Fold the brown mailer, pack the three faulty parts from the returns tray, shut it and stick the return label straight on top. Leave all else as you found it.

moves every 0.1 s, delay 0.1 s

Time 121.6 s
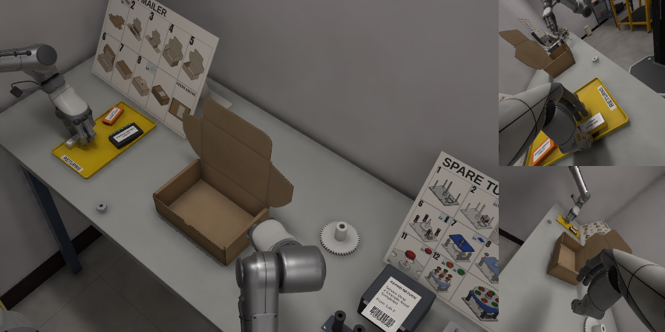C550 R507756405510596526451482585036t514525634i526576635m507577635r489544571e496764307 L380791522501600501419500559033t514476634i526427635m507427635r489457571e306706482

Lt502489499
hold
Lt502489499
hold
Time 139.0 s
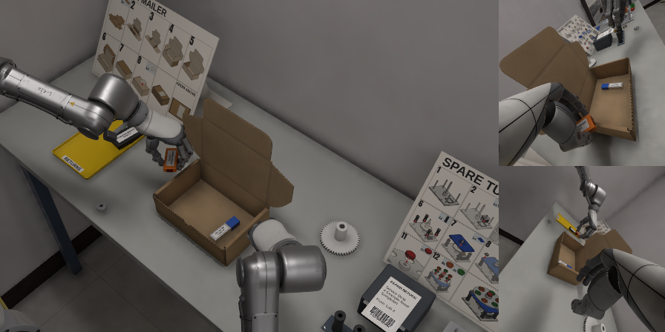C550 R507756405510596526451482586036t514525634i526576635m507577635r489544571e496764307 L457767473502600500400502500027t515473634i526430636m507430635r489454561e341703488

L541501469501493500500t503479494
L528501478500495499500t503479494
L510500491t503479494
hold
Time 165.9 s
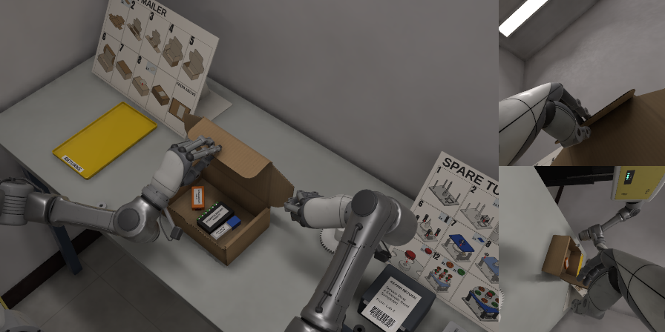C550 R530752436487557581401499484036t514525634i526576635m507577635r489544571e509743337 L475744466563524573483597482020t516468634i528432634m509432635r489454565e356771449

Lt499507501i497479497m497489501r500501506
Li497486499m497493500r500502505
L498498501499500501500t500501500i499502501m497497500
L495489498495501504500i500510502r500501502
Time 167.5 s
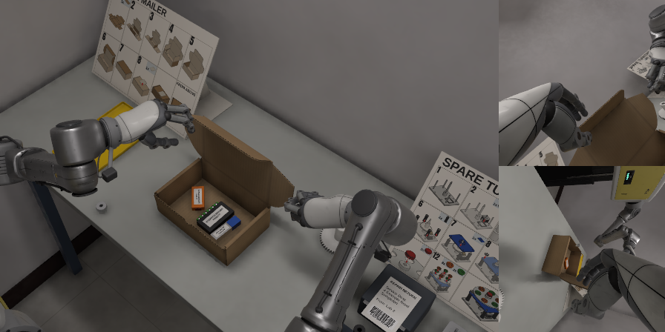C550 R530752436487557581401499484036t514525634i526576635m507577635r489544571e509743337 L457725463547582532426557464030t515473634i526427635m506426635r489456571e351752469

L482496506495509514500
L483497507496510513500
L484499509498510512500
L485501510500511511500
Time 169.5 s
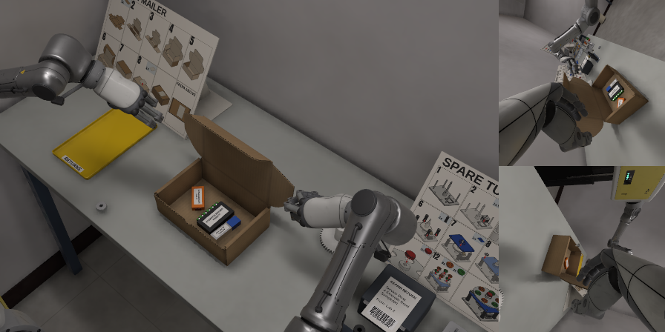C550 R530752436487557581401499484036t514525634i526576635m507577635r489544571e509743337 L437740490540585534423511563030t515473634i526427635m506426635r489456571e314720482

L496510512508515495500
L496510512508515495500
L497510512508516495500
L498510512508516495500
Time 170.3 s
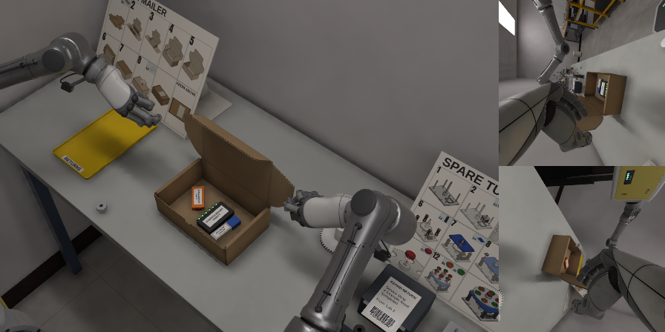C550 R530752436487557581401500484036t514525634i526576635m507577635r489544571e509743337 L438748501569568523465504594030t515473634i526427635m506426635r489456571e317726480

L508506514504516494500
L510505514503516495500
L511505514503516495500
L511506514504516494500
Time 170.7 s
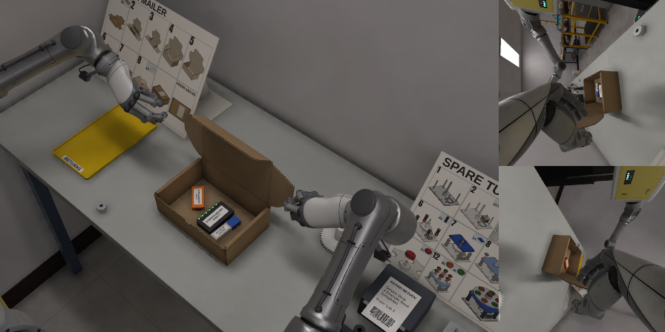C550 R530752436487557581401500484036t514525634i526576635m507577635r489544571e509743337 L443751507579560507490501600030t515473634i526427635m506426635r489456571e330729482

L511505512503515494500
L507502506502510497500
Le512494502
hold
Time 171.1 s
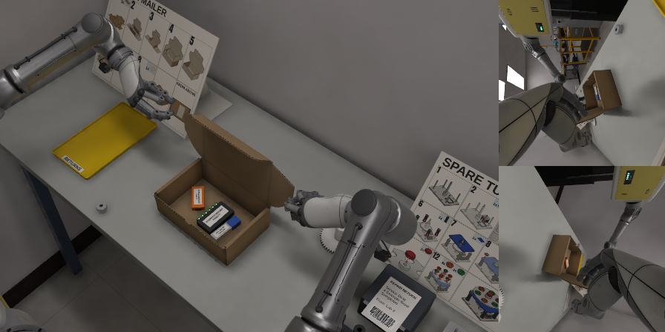C550 R530753436487557581401499484036t514525634i526576635m507577635r489544571e509743337 L446752510582557498503499600030t515473634i526427635m506426635r489456571e340728482

hold
hold
hold
L500500499
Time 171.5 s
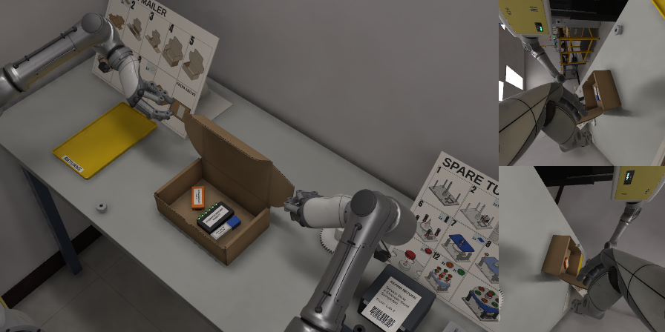C550 R530752436487557581401499484036t514525634i526576635m507577635r489544571e509743337 L446752510582557499502499600030t515473634i526427635m506426635r489456571e340727482

hold
hold
hold
R492501505t500503500i500497500m500497500 L507501492
R486503511t501504500i500495500m500496500 L515503486t500493499i500503500m500504499
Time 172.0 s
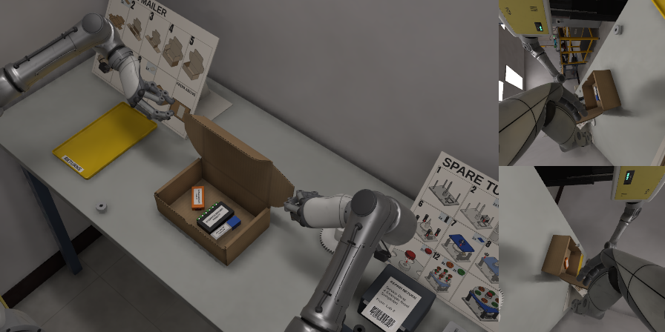C550 R528753437487557581401500484035t514525634i526576635m507576635r489544571e509744337 L447752509582557499502499600030t515473634i526427635m506426635r489456571e341728482

R483504513t501504500i500496500m500496500 L518503484t500499500i500501500m500502500
R482504513t501509498i499496499m500496499r500500499 L517502484t500496499i500502499m500502499
R481503513t500499500i500499500m500499500r500499501 L517502482500501500500t500501500i500499500m501500500
R482503511500501500500t500502500i500499500m500499500r500499500 L516503483
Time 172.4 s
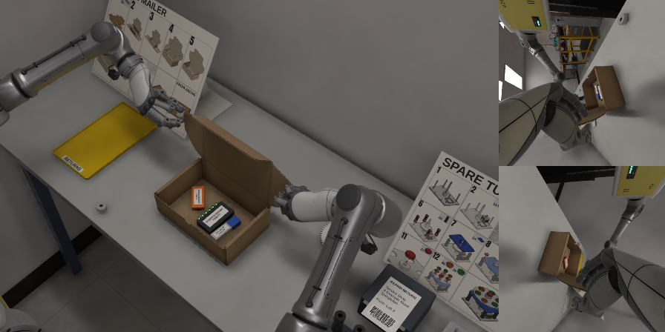C550 R522755443487557581401499484023t516532633i525571635m507571635r489544570e506747340 L454754503582557499503499600024t515469634i525429635m506428635r489456571e345731481

R489502506t500510498i500494499m500495499r500500498 L509502490t500502501i500499501m500500501
R496500501t500499500i500501500m499500500r501500500
Rt499496501m500501501
Rm500503501r500500502 L499498499
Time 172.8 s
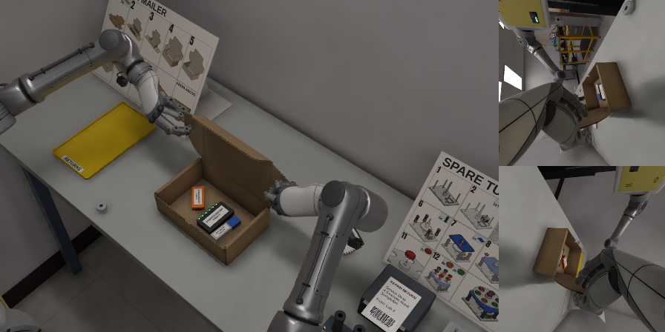C550 R518755445488557581401499485019t516534633i525569635m507570634r489543570e505748341 L458755499582557498503499600027t515471634i526428636m507428636r489456571e347731481

hold
hold
R500499499
R500499498
hold
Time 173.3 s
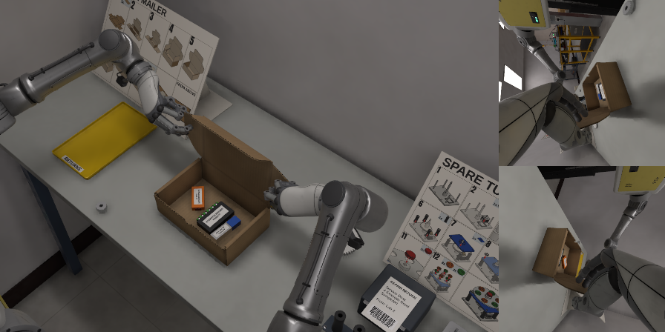C550 R519755445488557581401499485026t515529634i525572635m507572635r489544572e505748341 L458755499582557498503499600027t515471634i526428636m507428636r489456571e347731481

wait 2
Rt501504500i500498500m500497500 Lt501496500i500504500m500504500
Rt501506500i500496500m500495500 Lt501494500i500506500m500506500
Rm500495500 Li500506500m500506500
Rt501505500i500496500m500495500 Lt501495500i500506500m500506500
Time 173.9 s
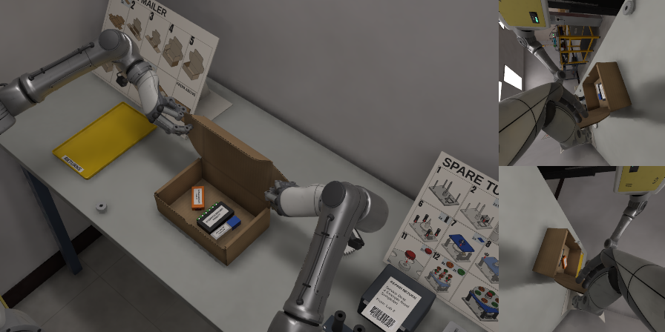C550 R519755445488557581401499485018t516534634i525568635m507567635r489544572e505748341 L458755499582557498503499600016t516466634i526433636m507434636r489456571e347731481

Rt501504500i500496500m500495500 Lt501496500i500506500m500506500
Rt501504500i500496500m500495500 Lt500501500i500506500m500501500
Rt500499500i500496500m500499500 Li500507500m500500499
Ri500496500m500500499 Li500507500
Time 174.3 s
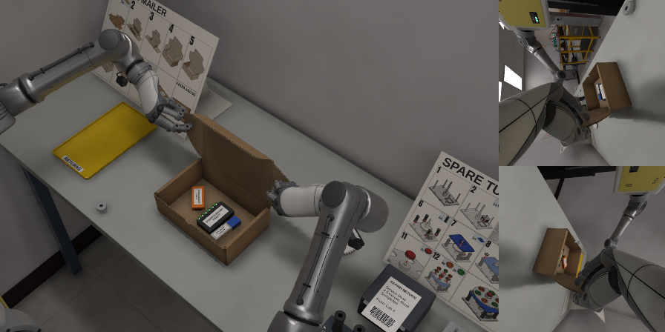C550 R519755445488557581401499485012t516536635i525564635m507564636r489544572e505748341 L458755499582557498503499600012t516465635i526439636m507436636r489456571e347731481

Ri500496500 Lt501490498i499504498m500506498
Ri500496500 Lt502481494i498506496m500510496r500500497
Ri500496500 Lt503475492i498508495m499513495
Ri500495500 Lt502479492i498508496m499513494r500500497
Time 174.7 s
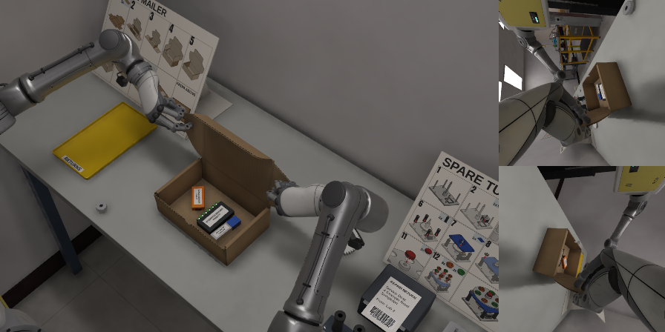C550 R519755445488557581401499485011t516534635i526559635m507564635r489544572e505748341 L458755499582557498504499600003t517460633i525444635m507437635r489456569e347731481

Rt501505499i500499500m500499500 Lt501482493i498509496m499513494r500500497
Rt501514496i499496498m500495498r500500498 Lt501483494r500500497
R494499496500502500500t502521493i498494496m499491496r500500497 L497499494500497500500t500483494r500500497e493500500
R485498490500505500500t502521492i498491496m499491496r500500497 L491498485500494500500t500483494r500499497e478505499
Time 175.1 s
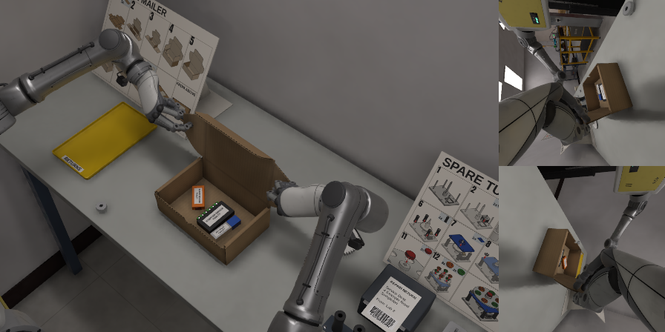C550 R518755444488557581401499486004t517540633i525557635m507562634r489544570e504749340 L458754498582557499502499600001t517459633i525444634m508439635r489456565e345731481

R478498487500509500500t501519493i498491496m499491496r500500497 L489498477500490500500t500483493r500499497e470510497
R474498489501513500500t501517493i498491496r500500497 L492497473501487499500t501482493i498509497m498511495r500499497e469510496
R473497494501515500500t501517494i498491496r500500497 L498496471500485499500t500481493i498508497
R472498500500516500500t501517494i498490496m500495498r500501497 L504497471500484499500t500482493m499507497r500499498
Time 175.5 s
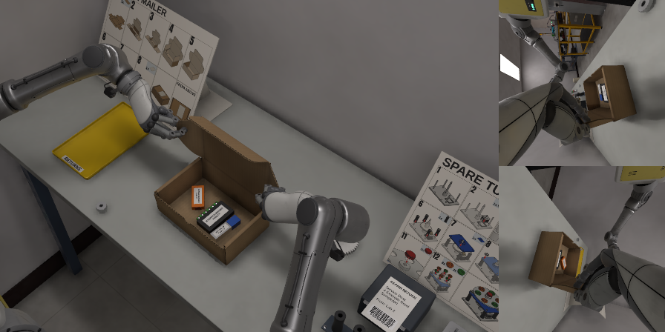C550 R510755440501557582400500502000t517542633i525556634m506558633r489544567e499759329 L454754490581557512487498599000t517459633i526445634m506443634r489455562e331735479

R473500506501515500500t500517494i497490496r500501497 L509499473500485499500t500481493
R474500511501514500500t500516494i497489495m500497499r500501497 L514499476500486499500t500482493i497510496r500498499
R476501512501512500500t500516494i496487495m500498499r500501497 L515500479500488499500t500482493i497511495m500504498
R479502511502510500500t500516494i497486494 L513501481501490498500t499483493i497513494
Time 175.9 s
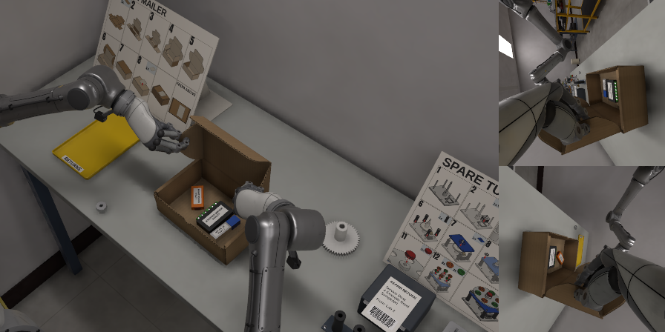C550 R500755443520557579403500524000t517543633i526558635m506556632r489545563e492767328 L459754481576557530464499593000t517458633i525442636m506445633r489454560e329738478

R483505504504506499500t500515494r500501498 L506504483502494496500t499483493
R486509493506502498500t499515494m500499499r500501499 L496509484503498494500t499483493i498512495m500503498
R487513487507500498500t499516494i498487495m500499500 L489513485503500493500t499482493i498511495
R489515485507499497500t499516494e480517480 L487514487503502493500t499482493i497512495
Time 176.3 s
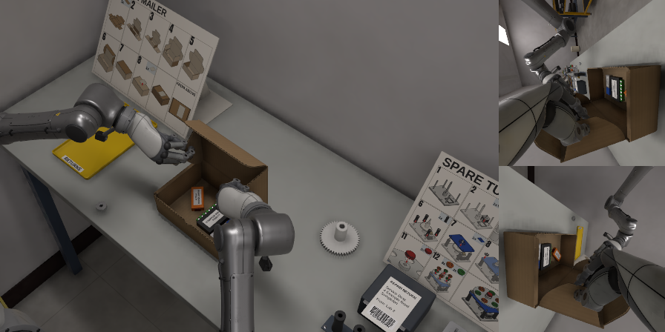C550 R494757443528551581406499533000t517542633i525559636m506556632r489546560e484774323 L459756475577551538456499590000t517458633i526441636m507445633r489453560e324746472

R492517485507498497500t499516494i497485494m500499500e480515479 L487517490503502493500t499483494i496515494
R495519486507497498500t499515494i496483492 L487519492504502493500t498484494i496516493
R497520487507497498500t499515494 L487520495504502494500t498484494
R499520487506498498500t498515494 L487520497503502494500t498484494
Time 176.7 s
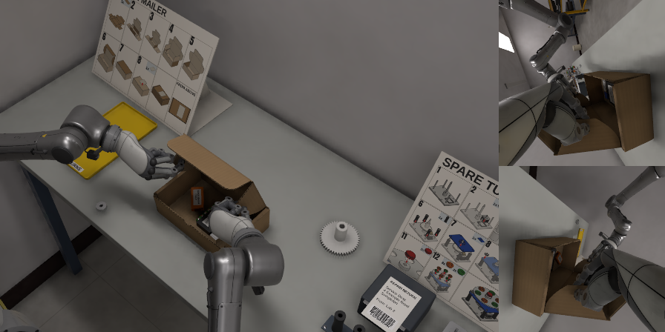C550 R491763437528541587405499531000t517543632i526558636m506557633r489546560e476780313 L453762471583540539458499591000t517458633i524442636m507444633r489453560e315751467

R499516490504499498500t498514495 L490515498502501496500t498484494i498514494
Rt498514495 L495508500t497484494m499505498
R500503499t498514495 Lt497484494
Rt498514495 Lt497484494i498512495
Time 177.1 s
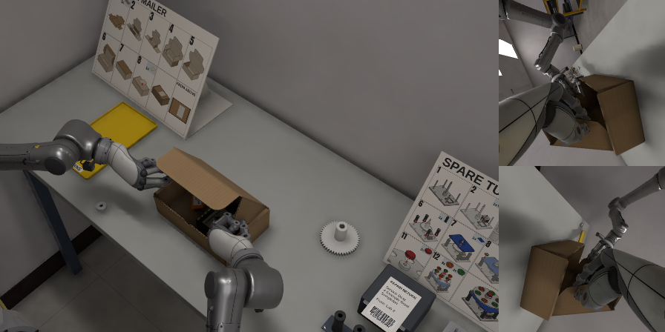C550 R491768434528535589405500530000t517543632i526558635m507558633r489546560e473781308 L450767470585535539458499591000t517458633i525443635m507444634r489453560e311752465

Rt498514495 Lt497484494
Rt498514495 Lt498492498i499506498m500503499
Rt497514495 Lt500501500i499500500m501500500
Rt497514495 Li499500500m500499500
Rt497514495 Li500499500
Rt497513495 Lt500500499m499499500
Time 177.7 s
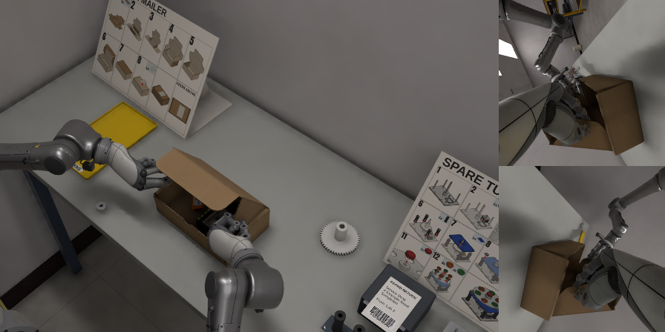C550 R491768434528535589405500530000t518543632i526558635m507558633r489546560e473781308 L450767470585535539459499591002t517460633i525441636m506442634r489453560e311752465

Rt497513495 Lt500501500i500499500m500499500
Rt497513495 Lt499505500i500495499m500495500
Rt497513495 Lt498511501i500489499m500489500r500502505
Rt496513495 Lt498513501i501487500m500486501
Rt496513495 Lt498509501r500501506
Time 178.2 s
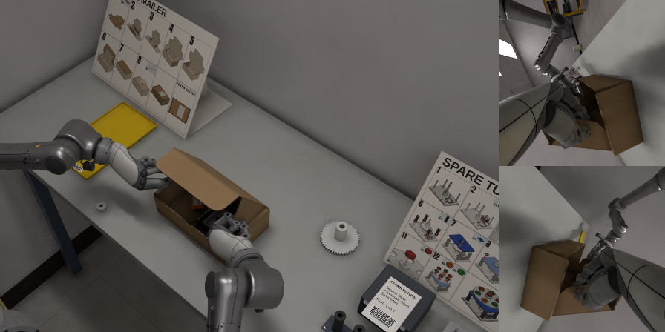C550 R491768434528535589405500530000t518543632i526558635m507558633r489546560e473781308 L450767470585535539459499591017t516467633i525434635m506434634r489454563e311752465

Rt496513495 Lt499503501r500501506
Rt496513495 Li500498500r500501505
Rt496513495 L496500496r500501504
Rt496513495i496484493 L490503490r500501502
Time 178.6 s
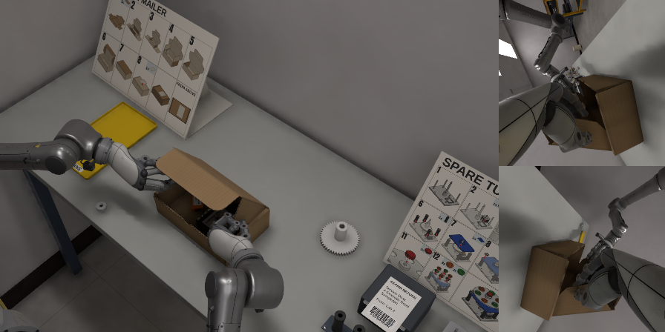C550 R491768434528535589405500530000t518543632i526558635m507558633r489546560e473781308 L450767470585535539459499591030t515473634i526427635m506427635r489456570e310752465

Rt496513495 L482504486
Rt495513495 L474504483
Rt495513495i496484492 L468502489499499501500
Rt495513495 L465498503497497503500
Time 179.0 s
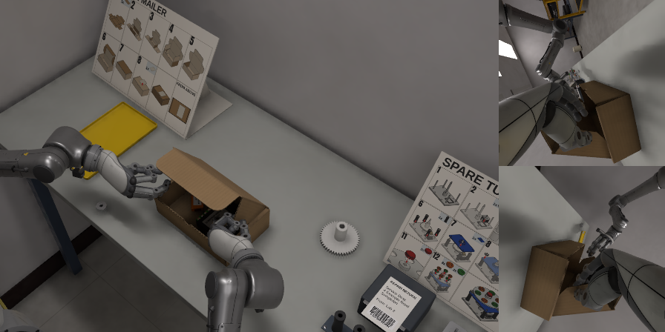C550 R491768434528535589405500530000t518543632i526558635m507558633r489546560e473781308 L438769464584536539458499591030t515472634i525426635m506427635r489457571e300752460

Rt495513495 L465494515496495504500
Rt495513495m500498499 L467489522494495505500e473469505
Rt495513495 L473481520494496506500e480466509
Rt495513495 L482470514494497507500
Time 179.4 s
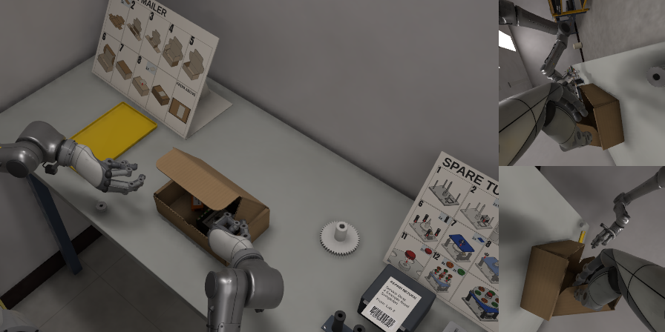C550 R491768434528535589405500530000t517543632i526557635m507558633r489546560e473781308 L425766472579544542452503588030t515472634i525426635m506427635r489457571e287739462

Rt495513495 L490460508493498506500
Rt495513495 L496453501493499506500
Rt494513495 L502453494493501506500
Rt494513495 L510458489493502505500
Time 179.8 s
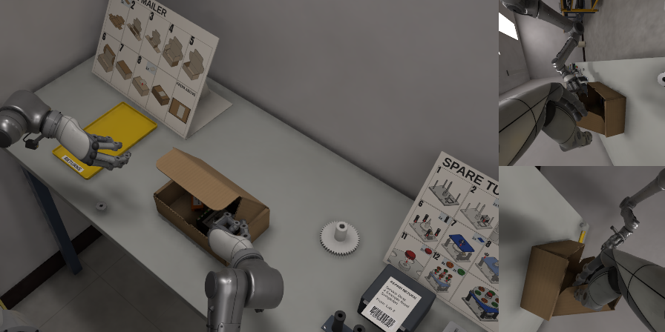C550 R491768434528535589405500530000t517543632i526557635m507558633r489546560e473781308 L421749474573556539450507586030t515472634i525426635m506427635r489457571e287723468

Rt494513495i495484492 L519467486493503505500
Rt494512495m500499499 L527476483494503504500
Rt494512495 L534484480494503504500
Rt494512495i497483492 L539491476494504503500
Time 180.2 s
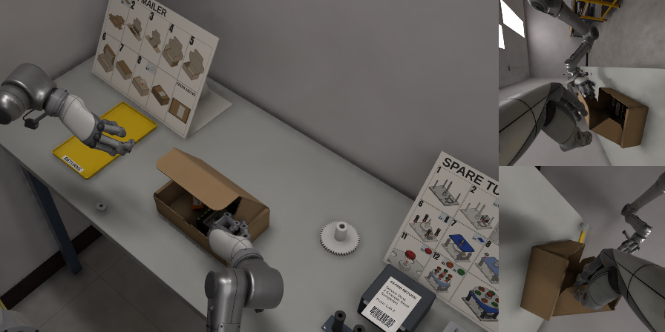C550 R491768434528535589405500530000t517543632i524557635m507558633r489546560e473781308 L430737468570564530452512587030t515472634i525426635m506427635r489457571e301722477

Rt494512496m500499500 L540496475495504502500
Rt494512496 L538498475497503502500
Rt493513496i496484493 L534500474498502501500
Rt493513495 L531502473
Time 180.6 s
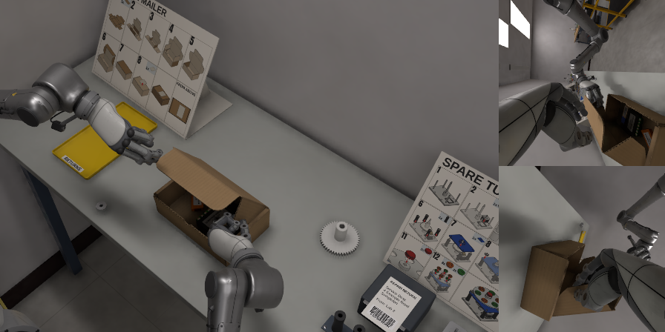C550 R491768434528535589405500530000t517543633i526557635m507558633r489546560e473781308 L447735457569569522456516588030t515472634i525426635m506427635r489457571e323728481

Rt493513495 L529504473
Rt493513495 L527505473500500500500
Rt493513495i494485492 L523508477
Rt493513495 L516512484
